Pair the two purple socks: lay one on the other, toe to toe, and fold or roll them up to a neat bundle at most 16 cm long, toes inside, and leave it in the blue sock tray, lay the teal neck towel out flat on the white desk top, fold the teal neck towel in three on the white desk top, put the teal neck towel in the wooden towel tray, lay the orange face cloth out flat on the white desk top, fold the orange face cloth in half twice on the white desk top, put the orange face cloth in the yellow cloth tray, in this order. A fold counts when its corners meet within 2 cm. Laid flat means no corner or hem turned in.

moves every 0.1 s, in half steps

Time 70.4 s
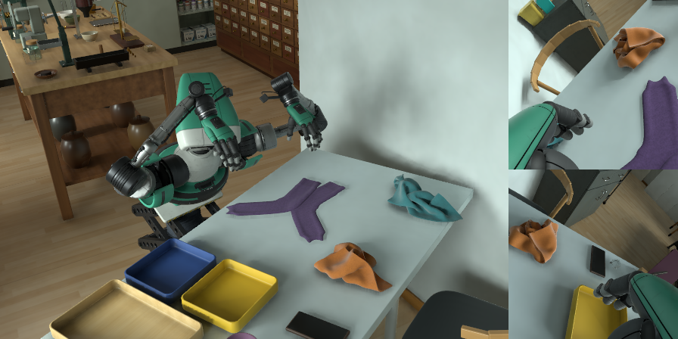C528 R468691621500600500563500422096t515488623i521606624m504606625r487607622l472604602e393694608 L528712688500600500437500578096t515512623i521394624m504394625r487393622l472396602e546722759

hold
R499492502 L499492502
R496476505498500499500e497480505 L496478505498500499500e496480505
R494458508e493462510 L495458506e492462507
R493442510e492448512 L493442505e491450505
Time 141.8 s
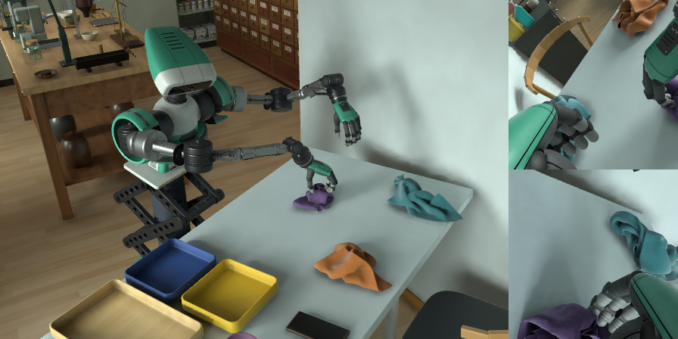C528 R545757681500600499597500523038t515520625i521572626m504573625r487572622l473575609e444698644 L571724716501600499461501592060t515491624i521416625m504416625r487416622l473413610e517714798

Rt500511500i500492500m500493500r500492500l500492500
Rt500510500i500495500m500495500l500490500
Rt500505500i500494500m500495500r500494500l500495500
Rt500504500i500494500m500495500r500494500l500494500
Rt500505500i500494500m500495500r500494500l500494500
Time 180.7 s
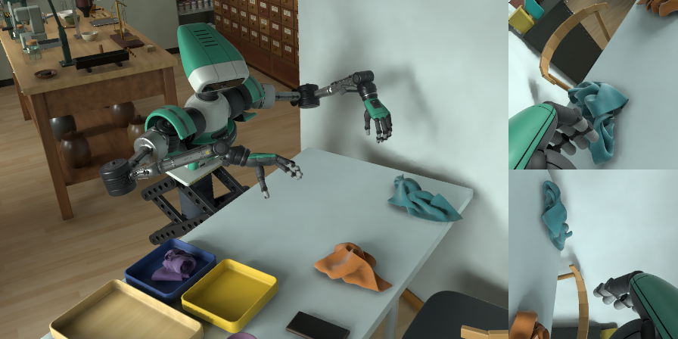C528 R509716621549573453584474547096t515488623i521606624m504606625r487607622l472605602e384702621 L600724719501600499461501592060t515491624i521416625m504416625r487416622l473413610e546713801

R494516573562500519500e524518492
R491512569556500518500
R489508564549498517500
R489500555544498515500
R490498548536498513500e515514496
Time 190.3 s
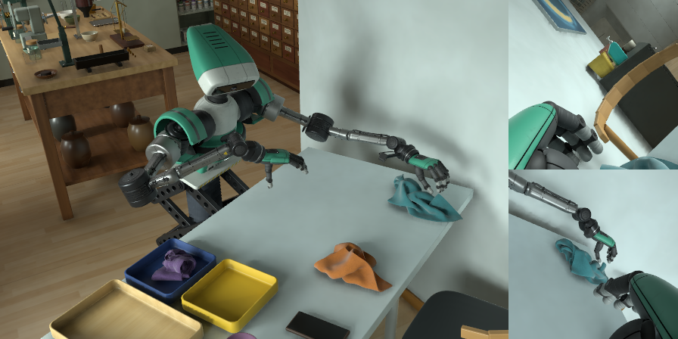C528 R513719641529595509590469530096t515488623i521606624m504606625r487607622l472605602e399707612 L642750659533582453453557567026t515473624i521432625m504432625r487432622l473429609e552728753

L510516489t500499500i500501500m500501500r500503500l500503500
L507516490t500503500i500499500r500499500l500500501
L506516492m500499501r500497500l500497500
L504512495t500504501
L502510496
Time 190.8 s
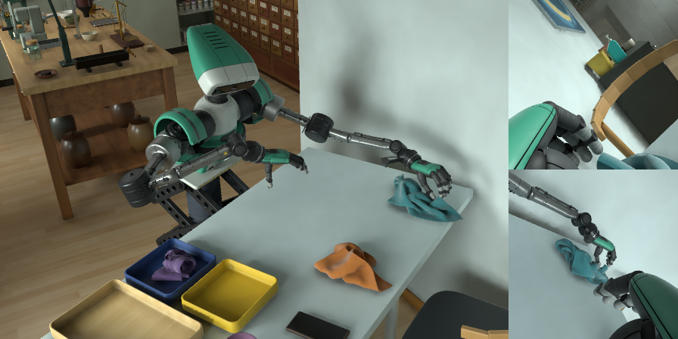C528 R513719641529595509590469530096t515488623i521606624m504606625r487607622l472605602e399707612 L643754657533582453453557567026t515474624i521433625m504433626r487432622l473430609e551726747

hold
hold
hold
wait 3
L500502496504500502500t500498500m500501500r500504500l500504500
L500504491506500505500t500492498i500503499m500503499r500506500l500506500
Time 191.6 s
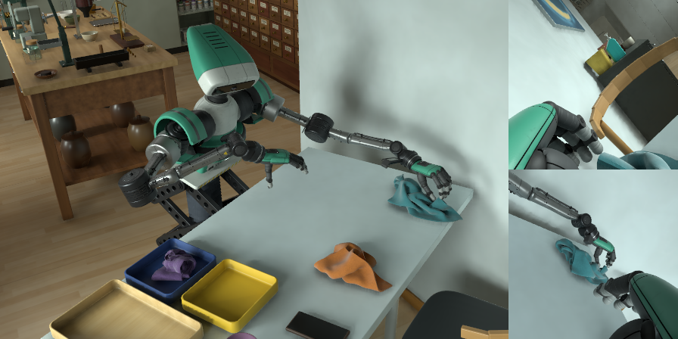C528 R513719641529595509590469530096t515488623i521606624m504606625r487607622l472605602e399707612 L644755656533582454453557567026t515474624i521433625m504433626r487433622l473431609e551725746

L499506488506500505500t501486497i500506499m500504499
L498510490505500503500t501483495i500508498m500505498
L497512492l500502500
L496512494t501492498i500505499m500503499r500502500l500502500
Lm500502500l500502500
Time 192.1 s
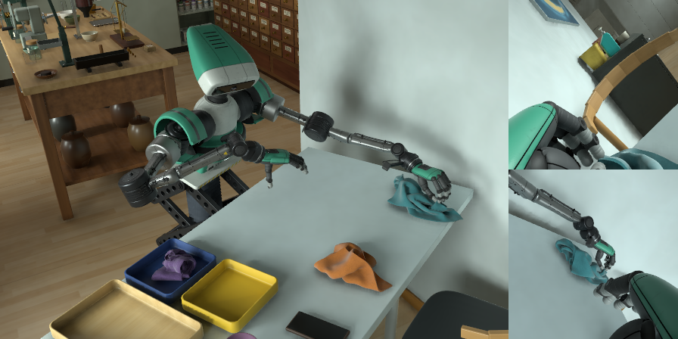C528 R513719641529595509590469530096t515488623i521606624m504606625r487607622l472605602e399707612 L643758654531585457452553569003t516457621i521440624m504439624r487439622l472437609e551722741

Lm500502500r500502500l500502500
Li499504499m500502500r500503500l500503500
Lt500495498i499505499m500503500
Lt500494498i499506499l500502500
Lr500502500
Lt501493498m500502500l500502500
Li500507498r500502500
Ll500502500
Lt501492497i500508498m500502500r500502500
Ll500501500
Ll500501500
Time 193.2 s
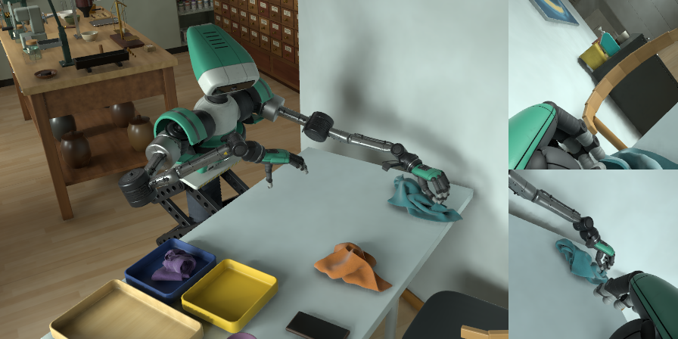C528 R513719641529595509590469530096t515488623i521606624m504606625r487607622l472605602e399707612 L643758654531585457452553569000t516457622i521441625m504445624r487445622l472443609e550722741

Lt501491497i500509498r500501500l500502500
Li500509497m500501499
Lt501490497r500501500
Lm500502500r500502500
Lm500501500
Ll500501500
Lt501490496i499511497m500501500
L499498502
L498492504
L497486505i499511496r500501500l500501500
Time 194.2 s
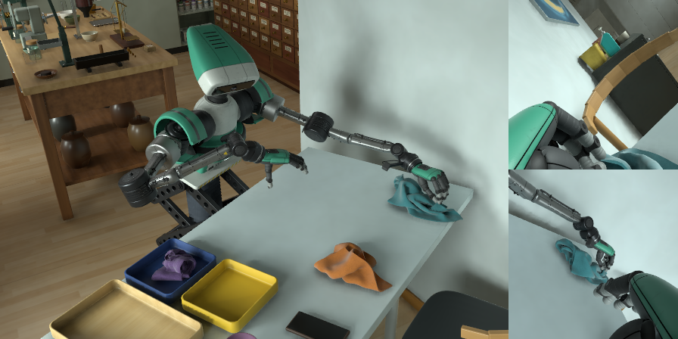C528 R513719641529595509590469530096t515488623i521606624m504606625r487607622l472605602e399707612 L643758654531585457452553569000t516456622i521441626m504448623r487448622l472446609e551722742

L495480506t501489496m500501500
L495478506
L495478506499500502500
L494478508i499512496
L494480508e507500526
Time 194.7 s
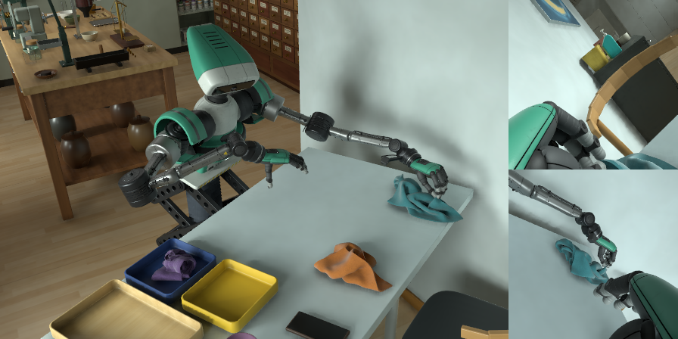C528 R513719641529595509590469530096t515488623i521606624m504606625r487607622l472605602e399707612 L642753655530585456451553569000t516456622i521440626m504448624r487449622l472447609e552725747

L494480508
L495478506r500501500l501501500
L495482506
hold
L499494502
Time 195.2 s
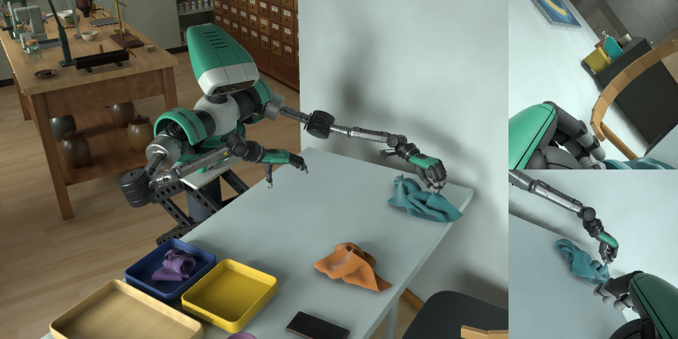C528 R513719641529595509590469530096t515488623i521606624m504606625r487607622l472605602e399706612 L641749657530585456451553569000t516456622i521440626m504448624r487449622l473447609e553724752

hold
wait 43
L499498502
L493488505t502480490i499517493m500503498
L488480510t504472485i499522491m500506497
L483472512498500499500t504472484
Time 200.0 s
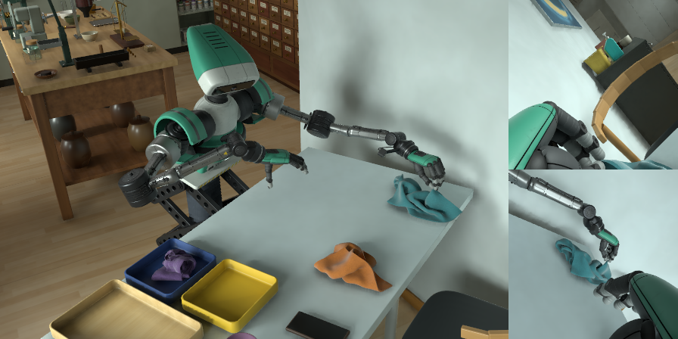C528 R513719641529595509590469530096t515488623i521606624m504606625r487607622l472605602e399706612 L639746658530585456451553569000t515454622i520440626m504450623r487450622l473448609e554725754

L480472513
L478470514498500499500t505473484i500523490m501505498
L477466511499500497500t505473485i500524490l500501500
L476466513
L476466513498500499500
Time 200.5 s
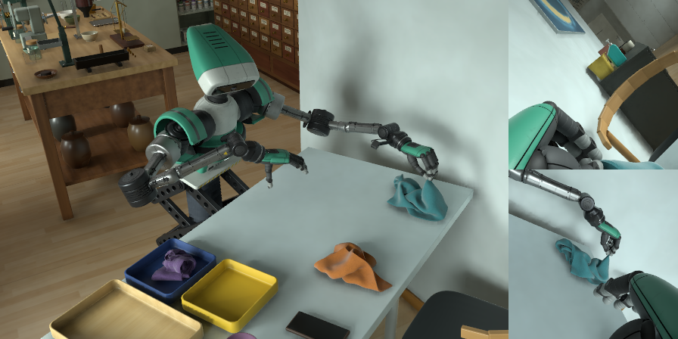C528 R513719641529595509590469530096t515488623i521606624m504606625r487607622l472605602e399706612 L634738661532584455452555568000t515452621i516441626m504450623r487450622l473448609e554727762

L474468512498500499500
L472468511496502498500r500501500
L472464513
L506506496502500501500
Lt503478487r500499500l500499500
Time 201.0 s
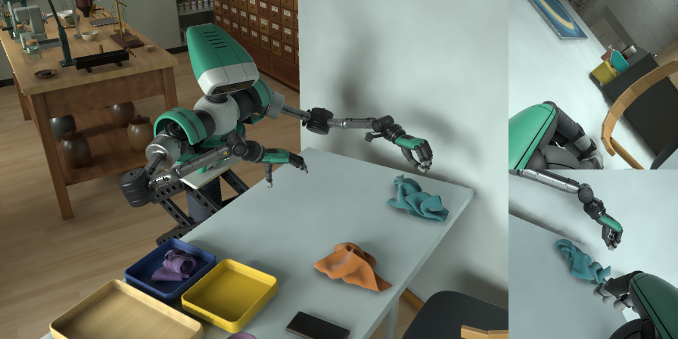C528 R513719641529595509590469530096t515488623i521606624m504606625r487607622l472605602e399706612 L631734663532583455452555568000t516449620i516442625m504451623r487451622l473449609e554728767

hold
hold
hold
L499498502
hold
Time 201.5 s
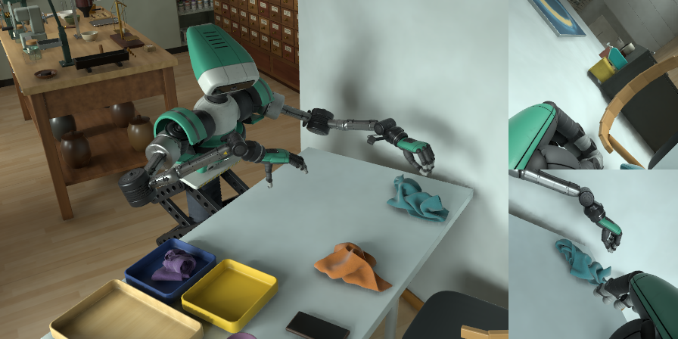C528 R513719641529595509590469530096t515488623i521606624m504606625r487607622l472605602e399706612 L631735662532583455452555568000t516449620i516442625m504451623r487449622l473448609e554727765

hold
hold
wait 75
L500506496499510488500t503480488i503521491m500504498r500499500l500499500
L503512490499518479500t501490495i503516494m500500499r500497500l500497500
L506518487499522475500t499511502i504503498m500491501r500490500l499492500
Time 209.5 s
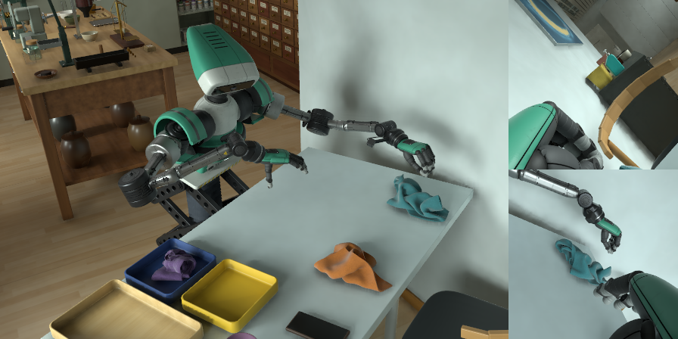C528 R513719641529595509590469530096t515488623i521606624m504606625r487607622l472605602e399706612 L632736661535581453460558571000t516449620i516442625m504451623r487448622l473447609e554728766

L504516487498522477500t499514504i505501500m500492502r500493500
L506518487497520479500t499519504i502495500m500490502r500492500l500492500
L505518489496518480500t499510503i501497501m500495502r500497500l500496500
L505518489495514482500t500510501i501492500m500492501r500493500l500492500
L505516489495512487500t500502500i501499500m500497500r500498500l500498500
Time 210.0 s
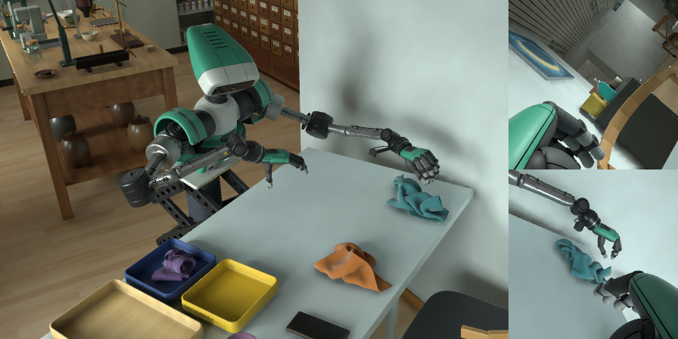C528 R513719641529595509590469530096t515488623i521606624m504606625r487607622l472605602e399706612 L633740658540573445483565574014t515467625i521439626m504439625r487438622l472436609e553730762

L508516488496508489500t500507500i500494500m500493500r500494500l500493500
L509516486496506494500t500507500i500493500m500493500r500493500l501493500
L509520486
L507518486
L509520486501500498500l500499500
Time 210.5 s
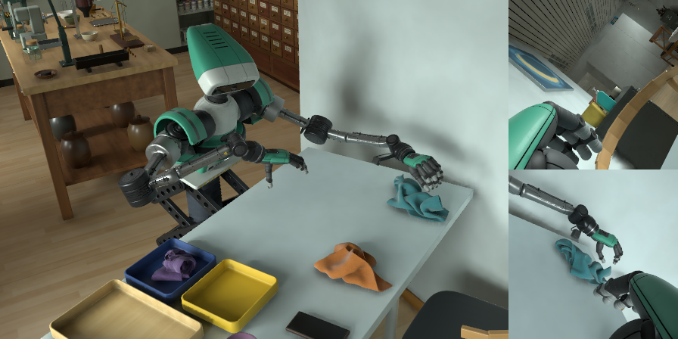C528 R513719641529595509590469530096t515488623i521606624m504606625r487607622l472605602e399706612 L635745654541570441490568573031t515476625i521430625m504430625r487429622l473427609e551731754

L509520486
L511522487
L509520486
L508522488
L510520489
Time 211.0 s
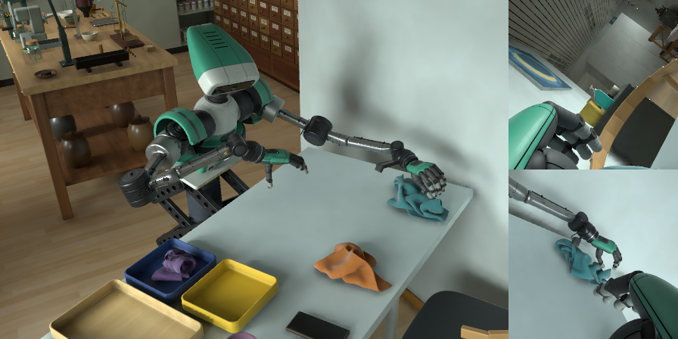C528 R513719641529595509590469530096t515488623i521606624m504606625r487607622l472605602e399706612 L638750651541569441490568573032t515476625i521430625m504430625r487429622l473427609e550728746

L513520491
L508520488
L499514488
hold
hold
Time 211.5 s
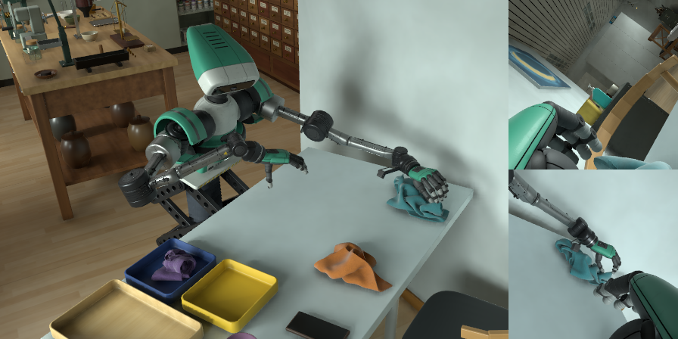C528 R513719640529595509590469530096t515488623i521606624m504606625r487607622l472605602e399706612 L639754649542569441490568573032t515476625i521430625m504430625r487429622l473427609e549719737

hold
hold
hold
L503498504e503486495
hold
L501498503
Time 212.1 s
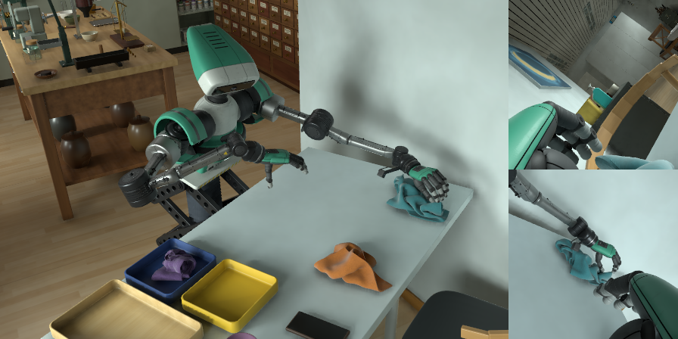C528 R513719641529595509590469530096t515488623i521606624m504606625r487607622l472605602e399707612 L639754649542569441490568573032t515476625i521430625m504430625r487429622l473427609e550717736

hold
hold
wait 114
L502500501497494505500e497528514
L503500499497488512500
L498504495493484514500
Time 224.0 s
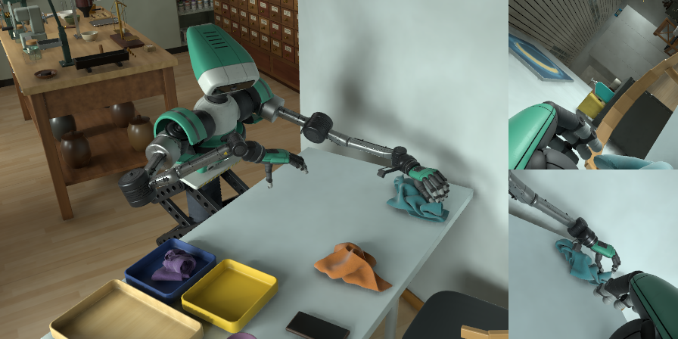C528 R513719641529595509590469530096t515488623i521606624m504606625r487607622l472605602e399706612 L640754649541571442483568571032t515476625i521430625m504430625r487429622l473427609e549722739

L497506488491484514500t500499500r500502500l500502500
L496512485492484512500i500501500m500501500l500501500
L497512483492484512500t500498500i500503500m500503500r500503500l500503500
L497514483493486510500t500495499i500502500m500502500r500505500l500505500
L497514483491488509500t501488497i500505499m500503499l500505500
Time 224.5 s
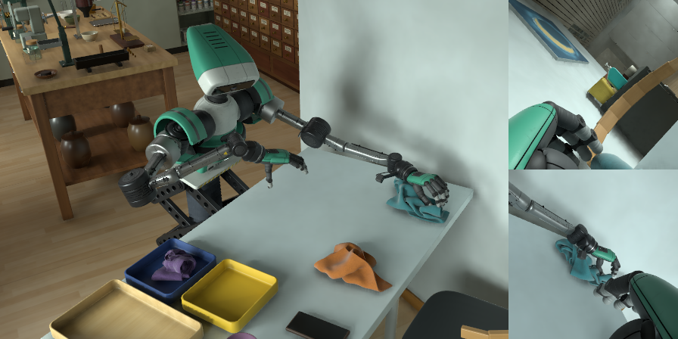C528 R513719641529595509590469530096t515488623i521606624m504606625r487607622l472605602e399706612 L639757646541571443468570564027t515474624i521432625m504432625r487432622l473430609e547727738

L497508488t501483495i500507498m500504498r500504500l500505500
Lt501489498i500505499m500503499
Lt500497500i500502500r500502500
Lt500504502i500499501r500502500l500501500
Lt500497499i500504499m500503500r500503500l500502500
L500500500t501487495i500509498m500505499
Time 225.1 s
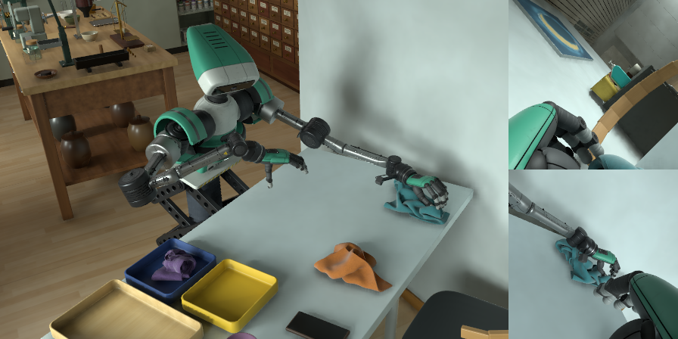C528 R513719641529595509590469530096t515488623i521606624m504606625r487607622l472605602e399706612 L639758644541571442465571561009t516462622i521438624m504436624r487438622l472436609e546726736

Lt502483493i499511497m500506499r500502500l500502500
Lt502486495m500505499r500502500l500502500
Lt502487495i499509497m500504499r500502500l500503500
Lt502486494r500502500
Lt502486494i500511497m500504499r500503500l500503500
hold
Lt502486494
Lt502485493i499512496m500503499r500502500l500501500
Ll500501500
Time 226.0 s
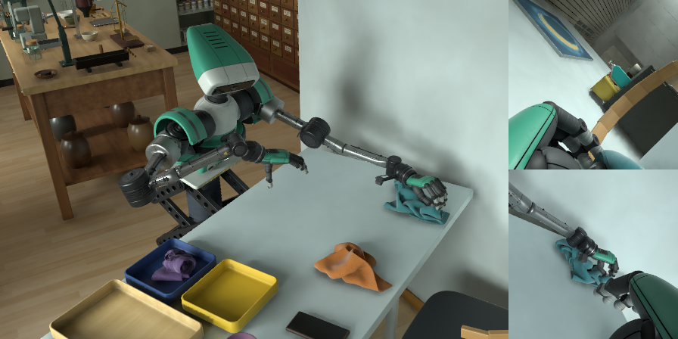C528 R513719641529595509590469530096t515488623i521606624m504606625r487607622l472605602e399706612 L639759644541571442465571561000t516457621i520440625m504444623r487444622l472442609e546726736

Li499513496m500503500
Lt502484493l500501500
hold
Lt502483493i500513495m501503499r500501500l500502500
L497500501t502482493i500514495r500502500
L496500500
Lm500502499l500501500
Lt502482492i499516495r500501500
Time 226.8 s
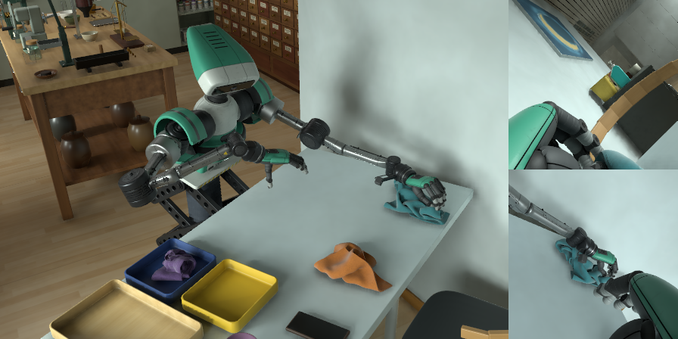C528 R513719641529595509590469530096t515488623i521606624m504606625r487607622l472605602e399706612 L638759644541571442465571561000t516456622i521439626m505446623r487447622l472444609e546727737

Lm500502499l500501500
hold
Lt502481491m500502499r500501500l500501500
Li499516494m500502500
hold
Ll501501500
Li499517494r500501500
Lm500501499
hold
Lt502480491
Lm500501500
hold
Ll500501500
Lr500501500
Lm500501500
hold
hold
Li499518494
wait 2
Lt502479490i499518493m500501499
hold
Ll500501500
Lm500501500
hold
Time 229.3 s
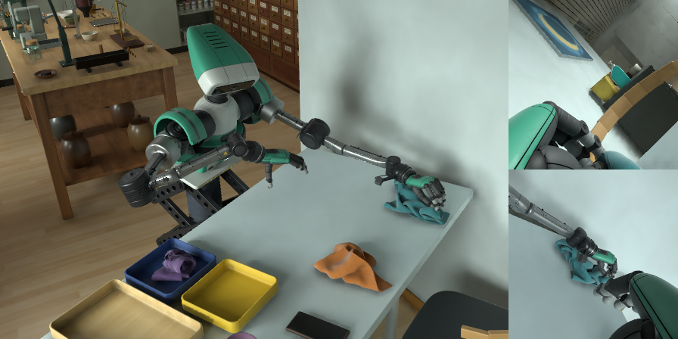C528 R513719641529595509590469530096t515488623i521606624m504606625r487607622l472605602e399706612 L638759644541571442465571561000t516456623i522440626m504451623r487450622l473448609e546727737

hold
hold
L501488503502500501500
L500480504
L497472507504500502500
L492474507503500504500
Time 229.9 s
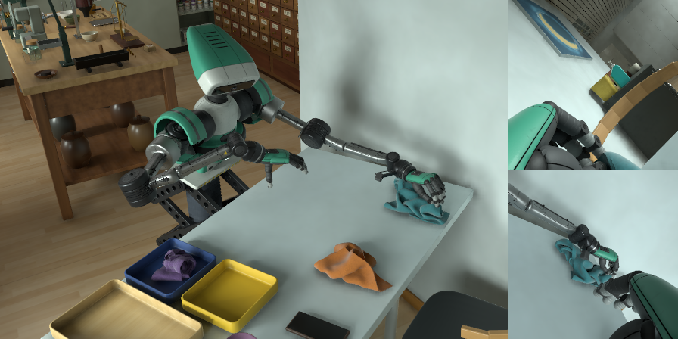C528 R513719641529595509590469530096t515488623i521606624m504606625r487607622l472605602e399706612 L638755645541572444464569562000t516456623i522440626m504451623r487450622l473448609e547728740

L490470506
L488472507501500503500
L487468509501502503500
L486468511503502504500e520486541
L488466512
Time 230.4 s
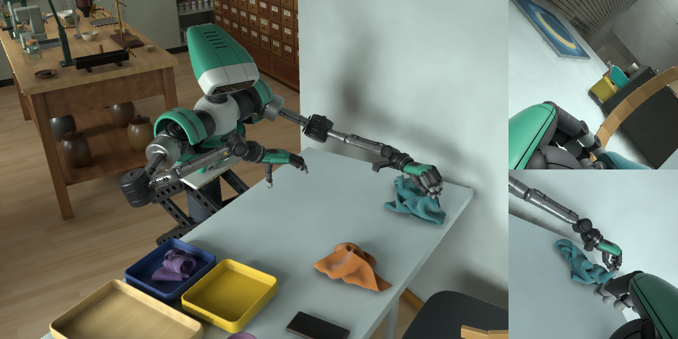C528 R513719641529595509590469530096t515488623i521606624m504606625r487607622l472605602e399706612 L635748647539574445463567564000t516456623i522440626m504451623r487450622l473448609e551728750

L488466512501500503500
L484466510
L480466513501502503500
L480466515503502504500
L479464516502502505500
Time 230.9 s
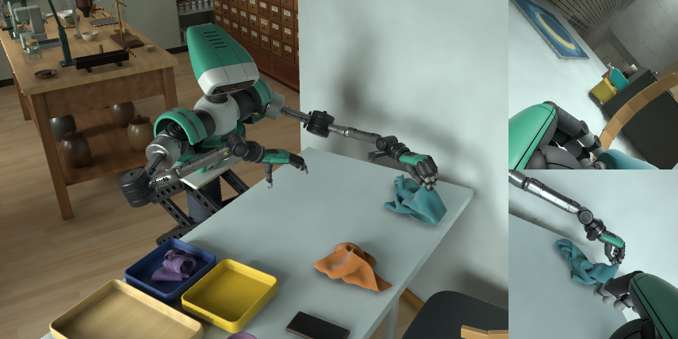C528 R513719641529595509590469530096t515488623i521606624m504606625r487607622l472605602e399706612 L631740650537575446462566565000t516456623i522440626m504451622r487450622l473448609e554727758

L476462517
L475462519500502504500
L473460520
L473458520
L471458519501502503500
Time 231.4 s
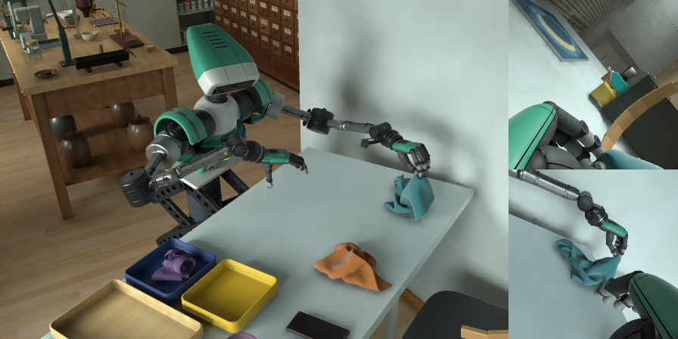C528 R513719641529595509590469530096t515488623i521606624m504606625r487607622l472605602e399706612 L624730655535576445461565565000t516456623i522440626m504451622r487450622l473448609e555727766

L471458519
L473458520
L471460519499500502500
L471460519
L471460519
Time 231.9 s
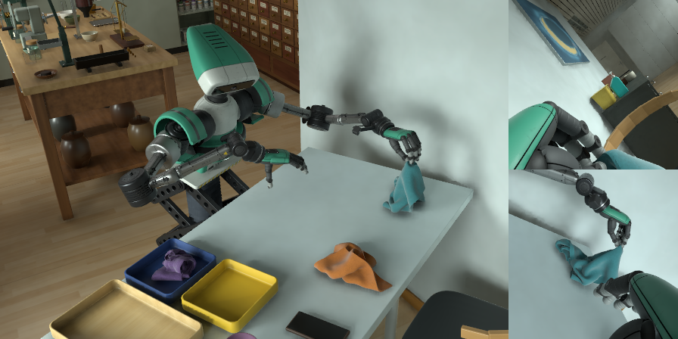C528 R513719641529595509590469530096t515488623i521606624m504606625r487607622l472605602e399706612 L617720660533576445460564565000t516456623i522440626m504451622r487450622l473448609e555726772

L471462519
L471462519e503488526
L471462519
L469462518498502499500
L469460518
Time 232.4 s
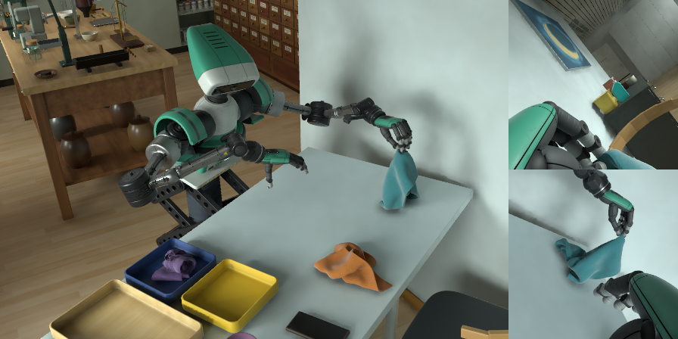C528 R513719641529595509590469530096t515488623i521606624m504606625r487607622l472605602e399706612 L610711664533576444461565565000t516456623i522440626m504451622r487450622l473448609e555724778

L467462517496500498500
L469458518
L469460518496500498500
L470458521
L468462520496500498500
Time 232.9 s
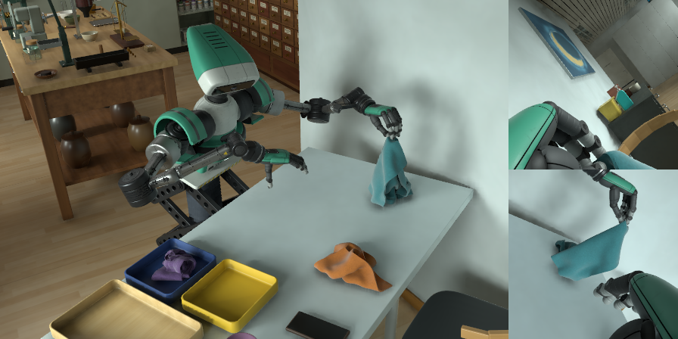C528 R513719641529595509590469530096t515488623i521606624m504606625r487607622l472605602e399706612 L603702669535574442461567563000t516456623i522440626m504451622r487450622l473448609e555723783

L468460520497500496500
L469460518496502498500
L479472512
L491488505498500499500
hold
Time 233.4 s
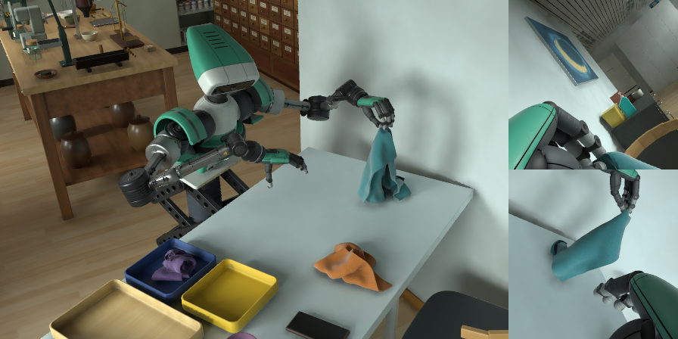C528 R513719641529595509590469530096t515488623i521606624m504606625r487607622l472605602e399706612 L597694672536572441463569561000t516456623i522440626m504451622r487450622l473448609e555721786

L500500500
hold
hold
hold
hold
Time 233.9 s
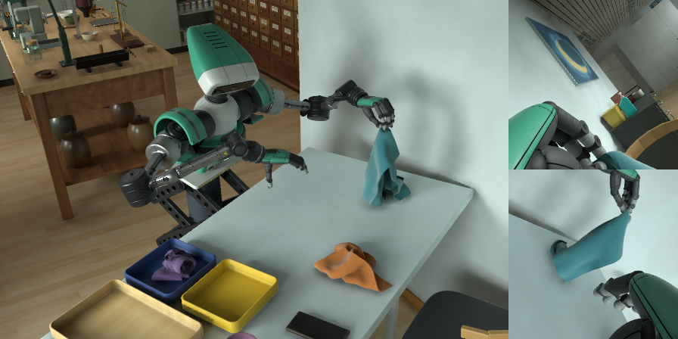C528 R513719641529595509590469530096t515488623i521606624m504606625r487607622l472605602e399706612 L597695672536572440463569561000t516456623i522440626m504451622r487450622l473448609e555721786

hold
hold
hold
hold
hold
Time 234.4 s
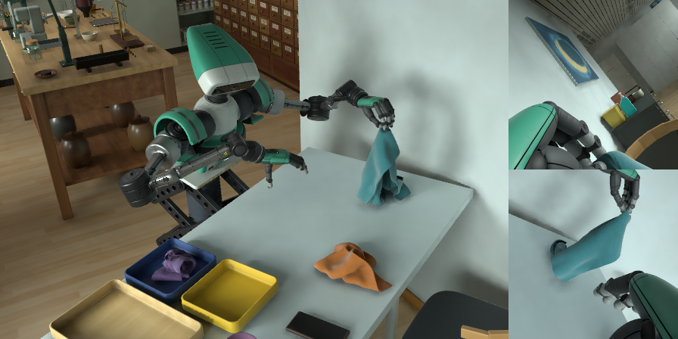C528 R513719641529595509590469530096t515488623i521606624m504606625r487607622l472605602e399706612 L597695672536572441463569561000t516456623i522440626m504451622r487450622l473448609e555721786

hold
hold
hold
hold
hold
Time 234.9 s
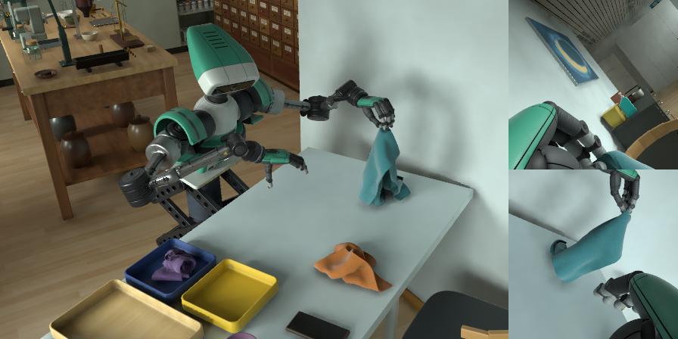C528 R513719641529595509590469530096t515488623i521606624m504606625r487607622l472605602e399706612 L597695672536572441463569561000t516456623i522440626m504451622r487450622l473448609e555721786

hold
hold
hold
hold
hold
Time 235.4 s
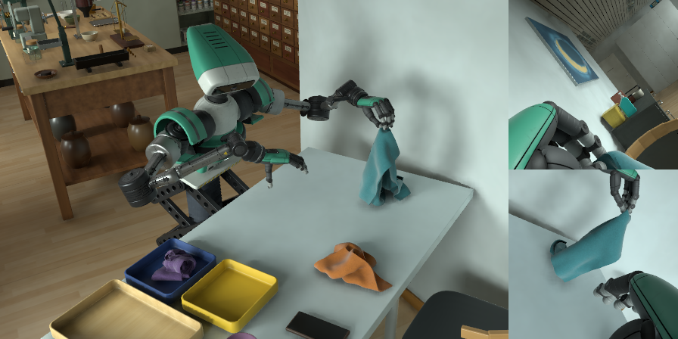C528 R513719641529595509590469530096t515488623i521606624m504606625r487607622l472605602e399706612 L597695672536572441463569561000t516456623i522440626m504451622r487450622l473448609e555721786

hold
hold
hold
hold
hold
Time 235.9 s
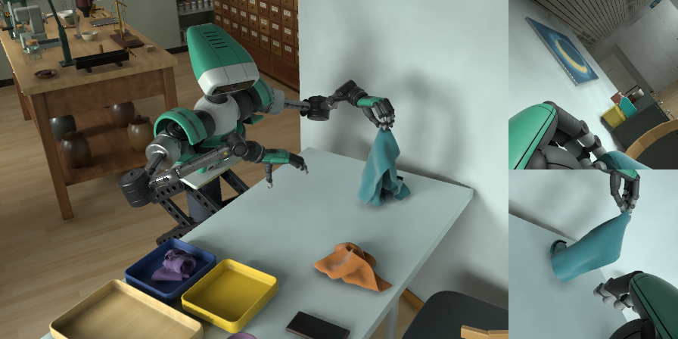C528 R513719641529595509590469530096t515488623i521606624m504606625r487607622l472605602e399706612 L597695672536572441463569561000t516456623i522440626m504451622r487450622l473448609e555721786

hold
hold
hold
hold
hold
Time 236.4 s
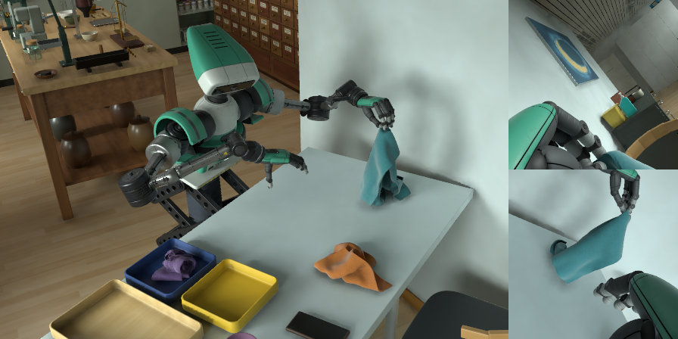C528 R513719641529595509590469530096t515488623i521606624m504606625r487607622l472605602e399706612 L597695672536572441463569561000t516456623i522440626m504451622r487450622l473448609e555721786

hold
hold
hold
hold
hold
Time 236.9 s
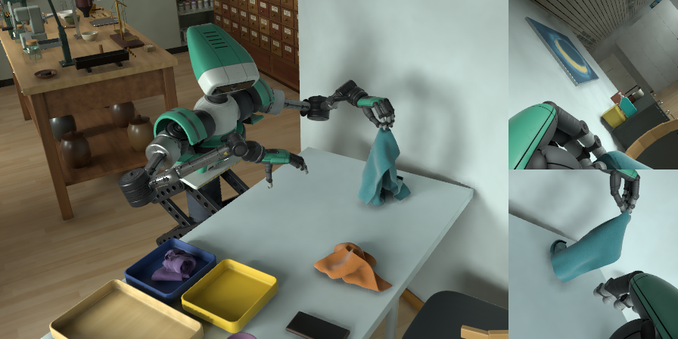C528 R513719641529595509590469530096t515488623i521606624m504606625r487607622l472605602e399706612 L597695672536572441463569561000t516456623i522440626m504451622r487450622l473448609e555721786

hold
hold
hold
hold
hold
hold
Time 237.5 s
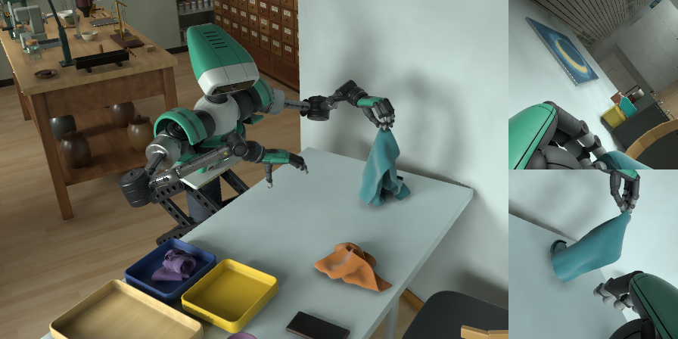C528 R513719641529595509590469530096t515488623i521606624m504606625r487607622l472605602e399706612 L597695672536572441463569561000t516456623i522440626m504451622r487450622l473448609e555721786

hold
hold
hold
hold
hold
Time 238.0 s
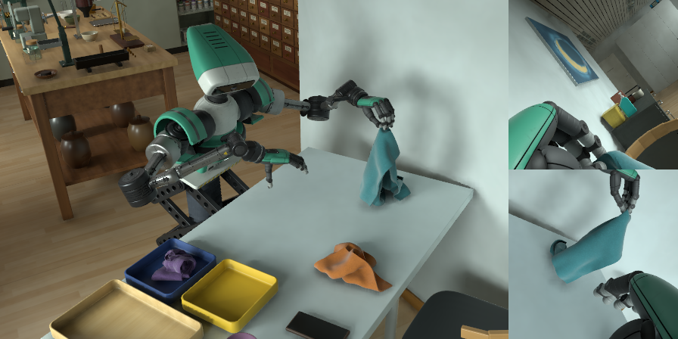C528 R513719641529595509590469530096t515488623i521606624m504606625r487607622l472605602e399706612 L597695672536572441463569561000t516456623i522440626m504451622r487450622l473448609e555721786

hold
hold
R496494500502500496500t500503501i500497501m500497500r500496500l500498501 L490480506498502499500
R492488498503498490500t500506502i500494501r500497500 L483460512495502497500
R488482497503498488500m500495500r500496500l500497502 L478446514494502495500
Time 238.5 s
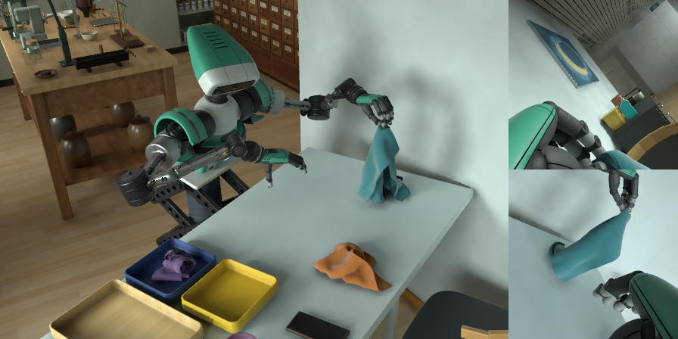C528 R513718640532594510589467530096t515490624i521603625m504604625r487604622l472603603e397706612 L596691673536571439464571561000t516456623i522440626m504451622r487450622l473448609e555720787

R488480497503498488500t500507502i500497501m500499500r500494500l500496502 L479448512494502495500
R490482497505498489500t500518502i500493502m500497501r500494500l500495503 L480448510493502497500
R492484498505498489500t500504500i500495500m500496500r500498500l500499500 L482450509493502497500
R489484499505496489500i500497499m500495500r500496500l500499500 L480452508493502497500
R489486499503496488500t500496498m500494499l500499501 L480452508493502497500e504484502
